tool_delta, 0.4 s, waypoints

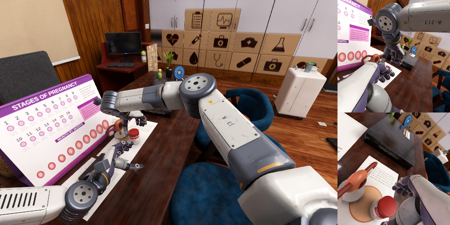R -173 465 587, 0 100 0, 44 0 90, 76, tips 15 2 125, 21 92 126, 4 92 126, -13 92 122, -28 93 107. L -123 428 386, 69 48 54, 50 21 -84, 84, tips 15 2 124, 21 -96 125, 4 -96 125, -13 -96 122, -28 -97 106. Head -34 32. Camera 1313, 0 54 84, 100 0 0

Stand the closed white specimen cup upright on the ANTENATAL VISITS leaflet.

R479478420500500500501t500500500i500500500m500501500r500500500l499501500 L500500500500500500499t500500500i500500500m500500500r500501500l500500500
